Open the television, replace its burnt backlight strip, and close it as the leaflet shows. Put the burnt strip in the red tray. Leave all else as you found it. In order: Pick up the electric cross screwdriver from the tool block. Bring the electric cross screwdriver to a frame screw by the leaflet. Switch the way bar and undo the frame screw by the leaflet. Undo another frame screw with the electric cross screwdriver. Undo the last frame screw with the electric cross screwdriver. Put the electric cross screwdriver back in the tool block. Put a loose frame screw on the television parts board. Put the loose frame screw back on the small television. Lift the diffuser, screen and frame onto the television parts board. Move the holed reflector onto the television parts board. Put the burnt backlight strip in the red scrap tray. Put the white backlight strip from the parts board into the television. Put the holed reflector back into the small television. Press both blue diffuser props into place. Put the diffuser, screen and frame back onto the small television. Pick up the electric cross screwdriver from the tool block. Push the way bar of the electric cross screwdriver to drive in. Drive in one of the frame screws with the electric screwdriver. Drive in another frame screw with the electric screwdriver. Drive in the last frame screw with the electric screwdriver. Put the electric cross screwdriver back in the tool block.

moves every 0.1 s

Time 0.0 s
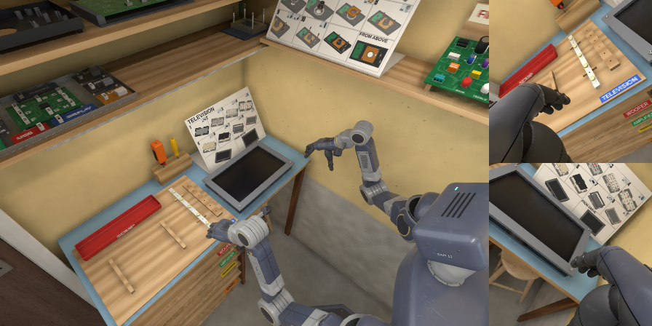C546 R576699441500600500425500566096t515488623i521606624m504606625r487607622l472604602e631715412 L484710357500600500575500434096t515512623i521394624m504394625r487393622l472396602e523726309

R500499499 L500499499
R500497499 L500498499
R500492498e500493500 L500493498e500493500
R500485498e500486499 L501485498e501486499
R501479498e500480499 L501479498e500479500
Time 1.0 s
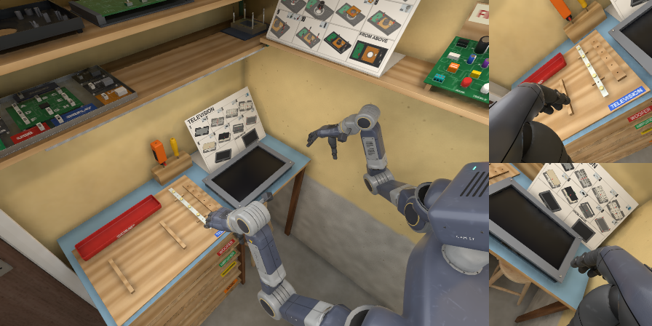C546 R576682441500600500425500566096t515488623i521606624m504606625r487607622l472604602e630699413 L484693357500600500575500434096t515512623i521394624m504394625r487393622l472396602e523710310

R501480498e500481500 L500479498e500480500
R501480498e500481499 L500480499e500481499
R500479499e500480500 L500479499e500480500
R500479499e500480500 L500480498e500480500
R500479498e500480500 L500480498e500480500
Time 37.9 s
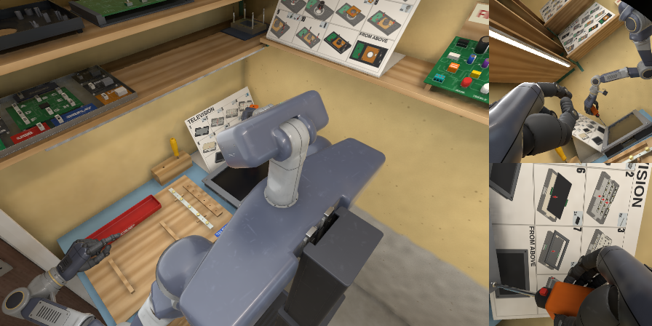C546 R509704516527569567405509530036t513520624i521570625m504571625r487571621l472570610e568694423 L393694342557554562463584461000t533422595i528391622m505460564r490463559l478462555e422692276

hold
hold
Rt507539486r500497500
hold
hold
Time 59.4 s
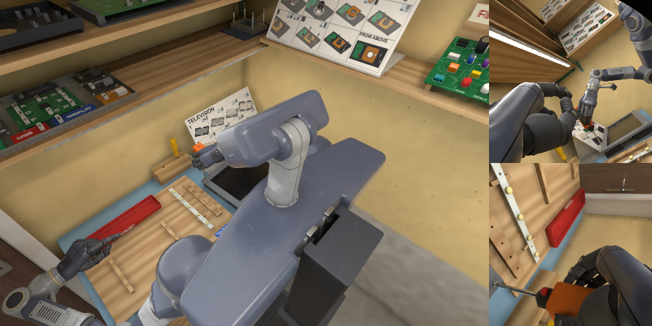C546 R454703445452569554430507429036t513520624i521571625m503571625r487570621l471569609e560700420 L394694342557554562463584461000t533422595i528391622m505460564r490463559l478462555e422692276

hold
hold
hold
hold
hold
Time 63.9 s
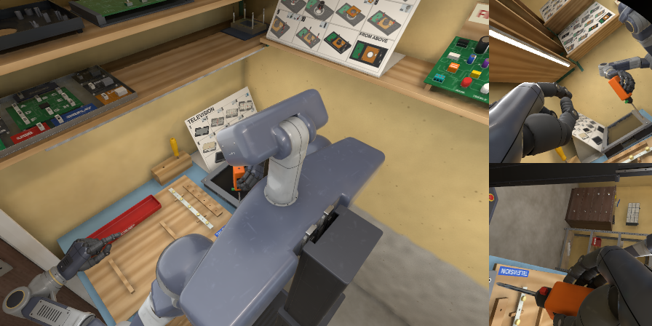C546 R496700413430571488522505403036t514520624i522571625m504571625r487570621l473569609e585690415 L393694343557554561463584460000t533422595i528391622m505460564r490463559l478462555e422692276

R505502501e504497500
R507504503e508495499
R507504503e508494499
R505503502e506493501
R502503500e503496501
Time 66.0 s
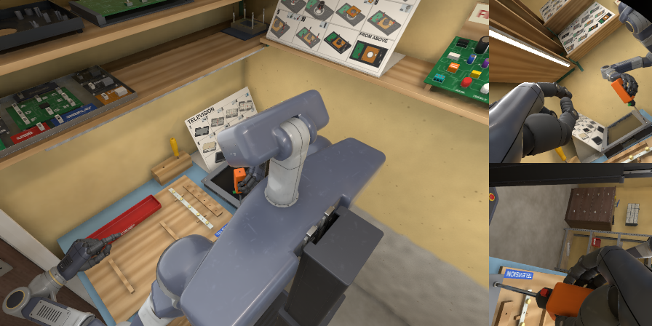C546 R497705413430570487522505403036t511519624i521570624m504570625r488570621l472569609e588690414 L394694342557554561463584460000t533422595i528391622m505460564r490463559l478462555e422692276

R501505501t505539487i499481495
hold
hold
hold
hold
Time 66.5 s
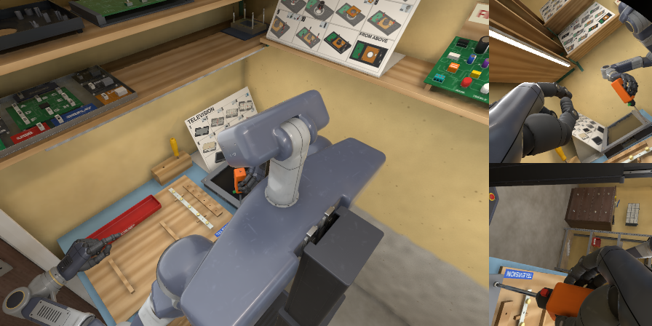C546 R497705413429570488522505403036t511519624i520570625m504570625r488570621l472569609e588690413 L394694342557554562463584460000t533422595i528391622m505460564r490463559l478462555e422692276

hold
hold
hold
Rt507540486r500495499
hold
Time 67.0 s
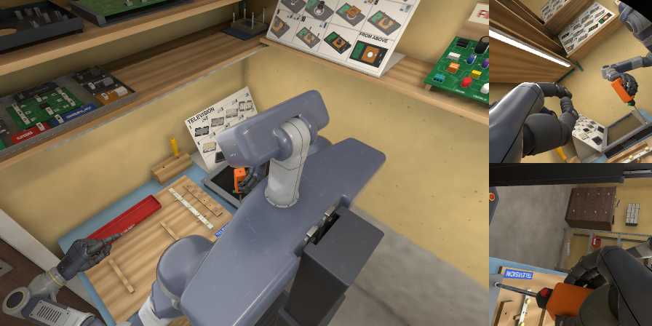C546 R497704413429570488522505403036t512519624i520570625m504570625r487570621l471569609e588690414 L394694342557554562463584461000t533422595i528391622m505460564r490463559l478462555e422692276

hold
R500506501
hold
R500505501
hold
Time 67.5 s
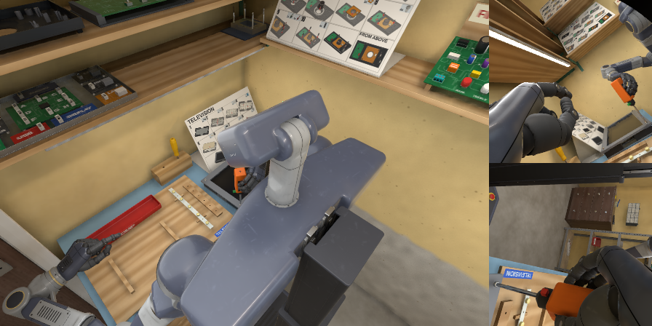C546 R497704413429570488522505403036t512519624i520570625m504570625r487570621l471569609e588689414 L394694342557554562463584460000t533422595i528391622m505460564r490463559l478462555e422692276

hold
R500505501
hold
hold
hold
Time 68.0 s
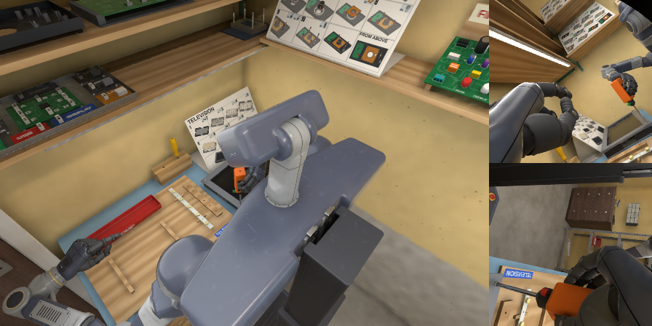C546 R497704413429570488522505403036t512519624i520570625m504570625r487570621l472569609e588689414 L394694342557554561463584460000t533422595i528391622m505460564r490463559l478462555e422692276

hold
hold
hold
hold
hold
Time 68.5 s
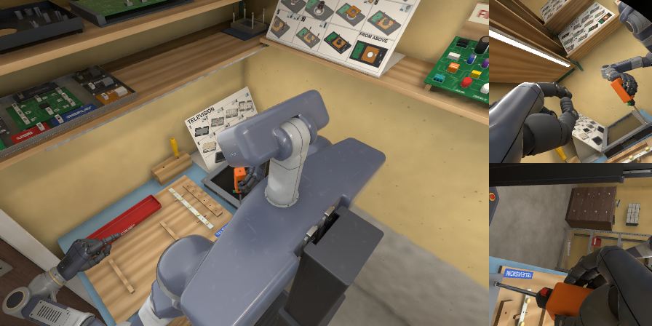C546 R497704413429570488522505403036t512519624i520570625m504570625r487570621l472569609e588689414 L394694342557554562463584460000t533422595i528391622m505460564r490463559l478462555e422692276

hold
hold
hold
hold
hold
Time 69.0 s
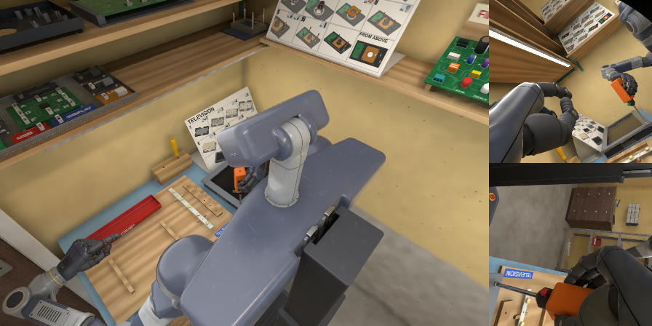C546 R497704413429570488522505403036t512519624i520570625m504570625r487570621l472569609e588689414 L394694342557554562463584460000t533422595i528391622m505460564r490463559l478462555e422692276

hold
hold
hold
hold
hold
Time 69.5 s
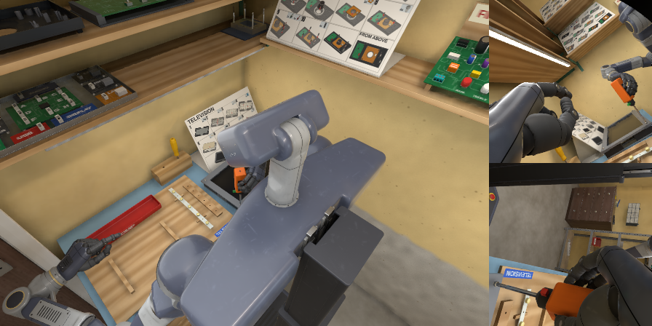C546 R497704413429570488522505403036t512519624i520570625m504570625r487570621l472569609e588689414 L394694342557554562463584460000t533422595i528391622m505460564r490463559l478462555e422692276

R501502498
R502499495
R502499493
R502498493
R503498492
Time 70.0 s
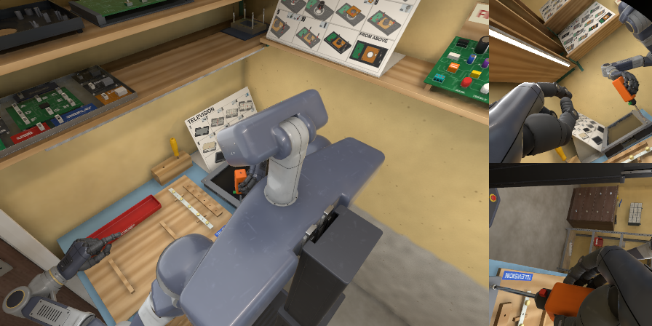C546 R498704411430571489521506403036t513519624i521570625m505570625r488570622l473569609e588690413 L393694343557554561463584460000t533422595i528391622m505460564r490463559l478462555e422692276

R503498490
R503497488
R502495486
R494489487
R481484492498501500500
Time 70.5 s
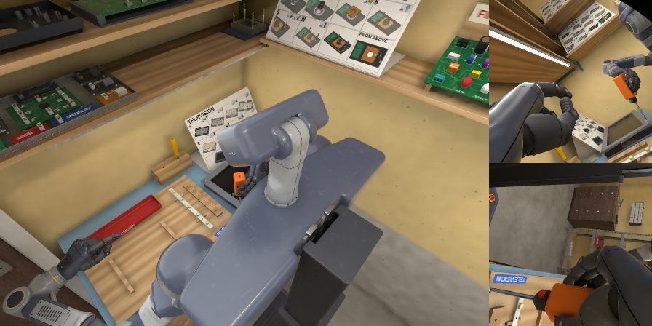C546 R496701406430571490521507403036t514519624i521570625m505570625r488570622l473569609e588690412 L394694342557554561463584460000t533422595i528391622m505460564r490463559l478462555e422692276

R463483498498508500500e477494529
R448484505499517500500t502540485l499499500e472493531
R441485511499522500500e467492530
R440486515500525500500e464491529
R442487519500525501500t500539485i500479493e463489527
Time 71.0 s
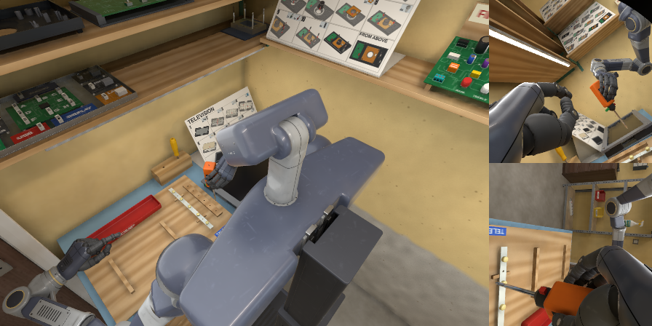C546 R466693412432572513487506401036t516520624i521571625m505570625r488569621l472568609e572686429 L393694343557554561463584460000t533422595i528391622m505460564r490463559l478462555e422692276

R443488522500523501500e461487525
R444490526500521501500e459485522
R444492530501520501500t499539486i499479494e458484519
R446494535501518502500e459484515
R449496539501516502500e460485511
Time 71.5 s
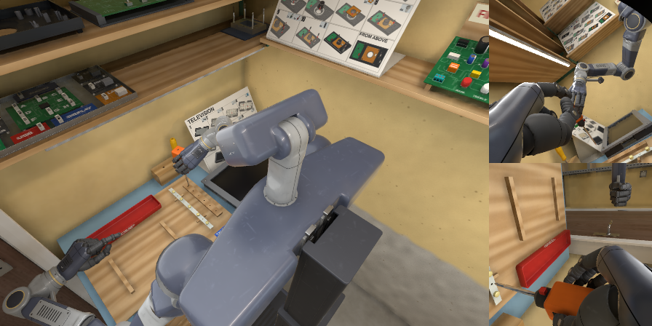C546 R436690429441572536452505412036t515520624i521571625m505570625r487570622l472569609e550677440 L393694342557554561463584460000t533422595i528391622m505460564r490463559l478462555e422692276

R452497542501515501500e461485507
R454497542501514501500e460484504
R453498543501513502500t499539485r501495499l501498500e459484501
R454500542501512501500e458485498
R461502538501510501500e461487495
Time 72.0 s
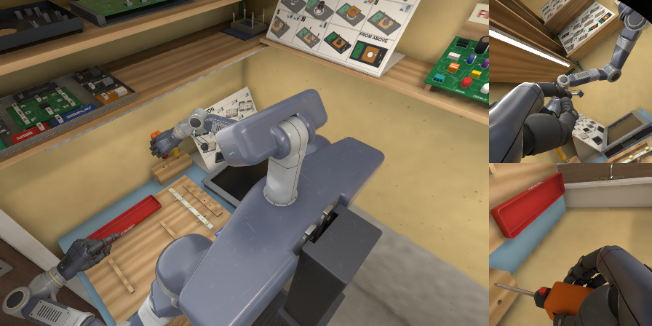C546 R410691452452573549433506426036t514520624i521571625m505571625r488570622l472569609e527669442 L393695342557554561463584460000t533422595i528391622m505460564r490463559l478462555e422692276

R469504532501507501500t498538486m500489496l500497499e468490493
R479505524502504501500e476494493
R488505516e484497494
R496502508
hold
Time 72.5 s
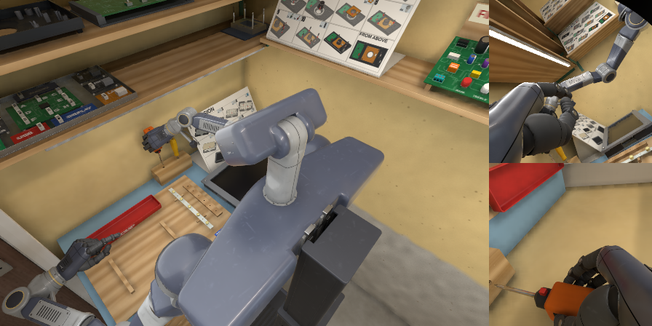C546 R401694462454572552429506430036t513520624i521571625m504571625r488570622l472569609e516665439 L393694342557554562463584460000t533422595i528391622m505460564r490463559l478462555e422692276

R502498500500500501500
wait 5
R502498500
hold
hold
hold
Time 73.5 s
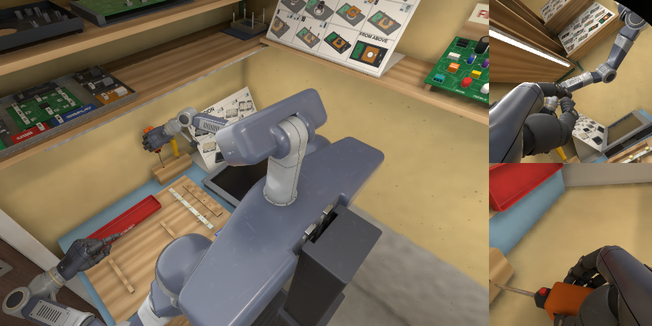C546 R401694462454572552429506430036t513520624i521571625m504571625r488570622l472569609e516666439 L393694342557554561463584460000t533422595i528391622m505460564r490463559l478462555e422692276

R504504500500500502500
R505511501499500503500
R505515500499500503500t498538486r500494498l501498500
R504516500
R503519500
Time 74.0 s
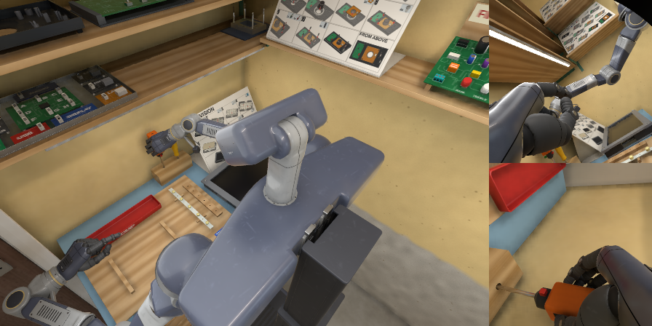C546 R402702462451571551429502430036t513520624i521571625m504571625r488570622l472570609e519671438 L393694342557554561463584460000t533422595i528391622m505460564r490463559l478462555e422692276

R502521500
R501522499
R501522500t498530491i500485496m500492497r501496499l500498500
R502516500t499510498i500495499m500497499r500499500l500499500
R502510500t500499500i500501500m500501500r500501500l500501500e498501499
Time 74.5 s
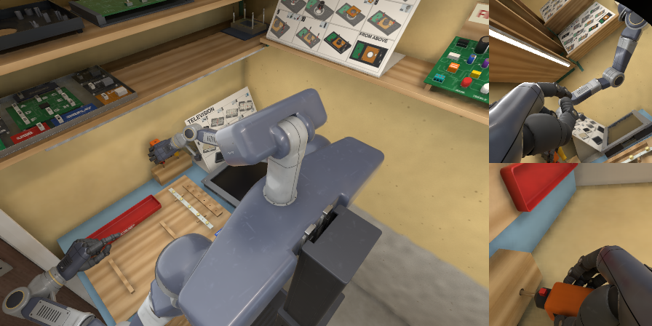C546 R402713462451571551429502429037t513518624i521571625m504571625r488571622l472570609e518677435 L393694342557554561463584460000t533422595i528391622m505460564r490463559l478462555e422692276

R502503500t500498500i500502500m500502500r500502500l500502500
Rt499498500i500503500m500503500r500504500l500504500
Rt499497499i500504500m500504500r500505500l500505500
Rt501490499i500512500m500511500r500511500l500514500
Rt502489500i500513500m500513500r500513500l500515500
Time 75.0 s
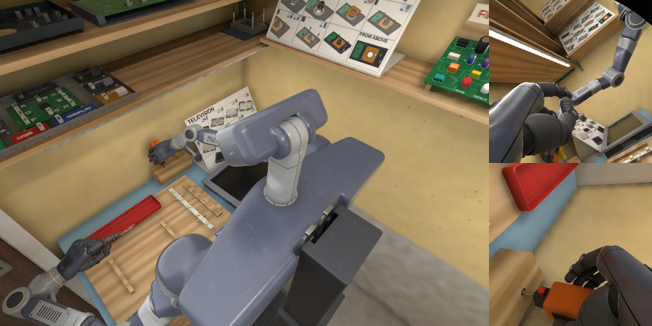C546 R402713462451571551429502430054t513511624i521580625m504580625r488580622l472581610e518676435 L393694342557554562463584460000t533422595i528391622m505460564r490463559l478462555e422692276

Rt502492500i500509500m500510500
Rt501497501
Rt501500500l500501500
R505495497
R510488491
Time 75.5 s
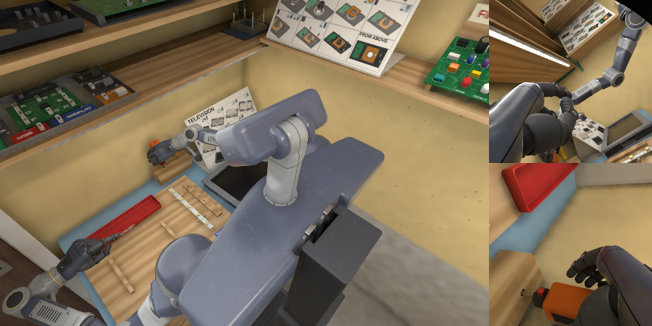C546 R403712462451571551429502430065t515507624i521586625m504587625r488587622l472589609e519676436 L393694342557554561463584460000t533422595i528391622m505460564r490463559l478462555e422692276

R517481485500501500500
R525476479499503500500
R533479474497509500500
R542489471494517499500
R547499470492524500500
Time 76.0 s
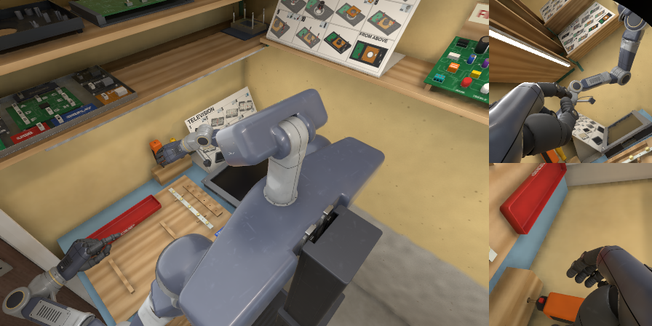C546 R421703449461574555417499444065t515507624i521586625m504587625r488587622l472589609e534680438 L393694342557554561463584461000t533422595i528391622m505460564r490463559l478462555e422692276

R549507472491529501500
R549511473490532501500
R550512474490533500500
R551512475490533500500e512534464
R551512476490533500500e509529464
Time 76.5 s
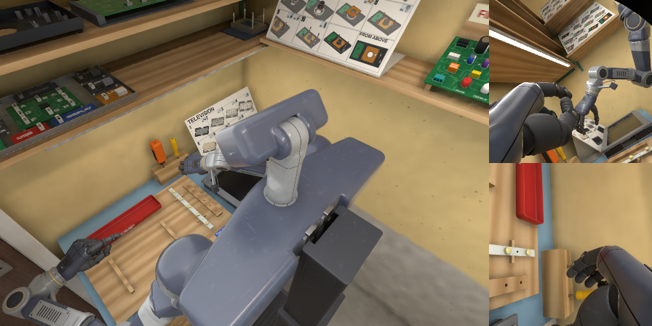C546 R448709434492584554400491500065t515507624i521586625m504587625r488587622l472589609e546700422 L393694342557554561463584460000t533422595i528391622m505460564r490463559l478462555e422692276

R551512476490533499500
R551512475490533499500
R551513474490533499500
R551513474490533499500e506517456
R547513477492528499500e509513457
